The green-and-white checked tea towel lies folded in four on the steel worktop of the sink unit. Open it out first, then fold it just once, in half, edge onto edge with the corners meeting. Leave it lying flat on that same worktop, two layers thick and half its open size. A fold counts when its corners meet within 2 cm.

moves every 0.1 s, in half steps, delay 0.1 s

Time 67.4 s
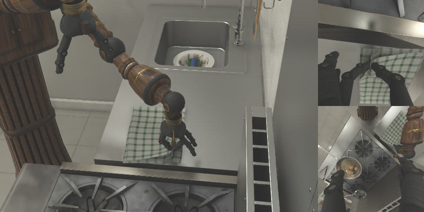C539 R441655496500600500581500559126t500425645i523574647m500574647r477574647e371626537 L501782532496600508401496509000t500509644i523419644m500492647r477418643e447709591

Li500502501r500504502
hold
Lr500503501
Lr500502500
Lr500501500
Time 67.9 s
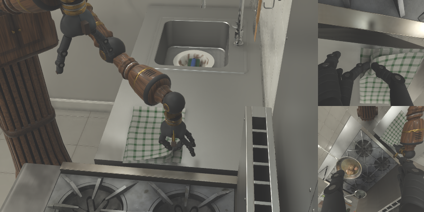C539 R441655496500600500581500559126t500425645i523574647m500574647r477574647e371626537 L501782531496600508401495509000t500509644i523422645m500492647r477423645e447709591

hold
hold
hold
hold
hold
Lt500489495
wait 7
L499496504499502502500
L501486515496510507500
L505474531491520510500
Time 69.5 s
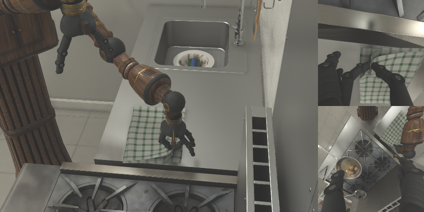C539 R441655496500600500581500559126t500425645i523574647m500574647r477574647e371626537 L501781532495600507401494511000t500509644i523422645m500492647r477423645e447709591

L508468540488528511500
L506468540486530510500
L507468538485530508500
L505470537484530505500
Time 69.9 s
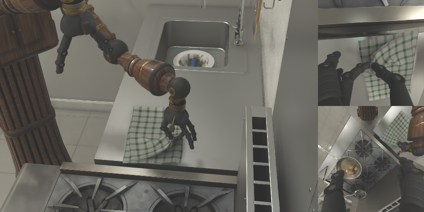C539 R441655496500600500581500559126t500425645i523574647m500574647r477574647e371626537 L502774540489599499406490532000t500510644i523422645m500492647r477423645e449717601

L505472537482532503500
L504474539483532501500
L502474545484530497500
L502474547485530495500
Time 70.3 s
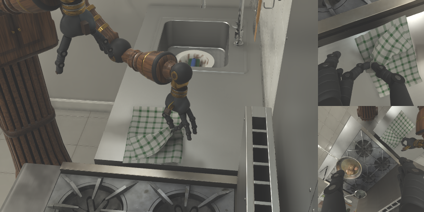C539 R441655496500600500581500559126t500425645i523574647m500574647r477574647e371626537 L503768548487599489417495555000t500510644i523422645m500492647r477423645e451724613

L502472551487532496500
L501472555489534496500
L502474559491534495500
L501476563492532493500
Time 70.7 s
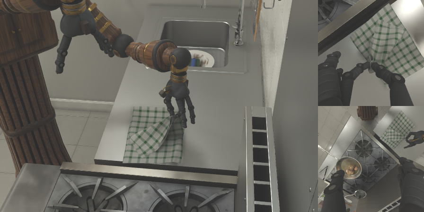C539 R441655496500600500581500559126t500425645i523574647m500574647r477574647e371626537 L504762560487598482433505574000t500509644i523422645m500492647r477423645e454728628

L500476565494534492500
L500476565496534492500
L500476565498534493500
L500478565500534494500
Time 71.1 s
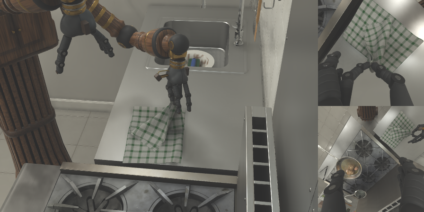C539 R441655496500600500581500559126t500425645i523574647m500574647r477574647e371626537 L504757574489598481455512589000t500509644i523422645m500492647r477423645e457727645

L499482567502534494500
L501486568504534495500
L503488570508534496500
L502492572509534497500
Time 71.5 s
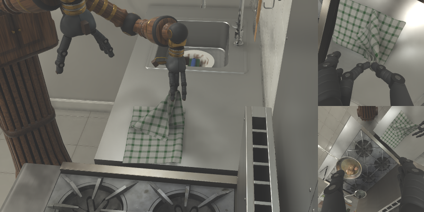C539 R441655496500600500581500559126t500425645i523574647m500574647r477574647e371626537 L504753589490598486481512597000t500509644i523422645m500492647r477423645e461722662

L502496572511534499500
L502498572512534502500
L502500572514534502500
L502502572516532503500
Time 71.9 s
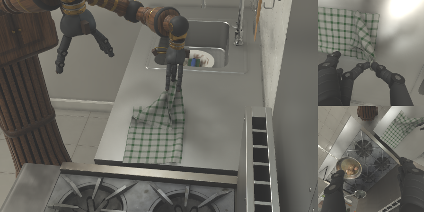C539 R441655496500600500581500559126t500425645i523574647m500574647r477574647e371626537 L504752605488599497507504600000t500509644i523422645m500492647r477423645e464713675

L503504575515532505500
L505506575515532507500
L506508573515532507500
L508512572514530509500
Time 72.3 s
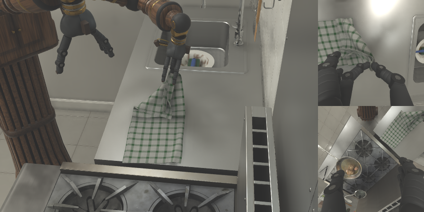C539 R441655496500600500581500559126t500425645i523574647m500574647r477574647e371626537 L506754622486598512532493595000t500509644i523422645m500492647r477423645e466704685

L511518571511530510500
L513522569511530510500
L514526568510528509500
L517530566508526509500
